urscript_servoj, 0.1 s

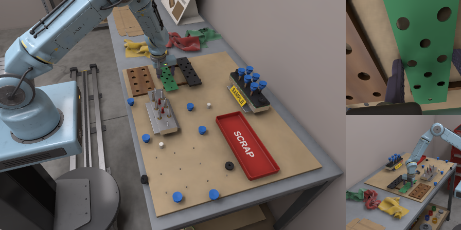R joints -11 55 23 100 -46 38 -44, 535 236 34, 0 0 -100, 100 2 0, 57. Torso joints 529. Base. Camera 368 -617 683, 18 66 -73, 96 -27 -2
servoj([-0.1874, 0.9667, 0.4034, 1.7385, -0.8107, 0.6622, -0.7755])
rq_move(52)
set_torso([0.529])
set_base([0.000, 0.000, 0.0000])

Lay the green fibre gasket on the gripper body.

servoj([-0.1802, 0.9510, 0.4112, 1.7434, -0.8065, 0.6756, -0.7869])
rq_move(87)
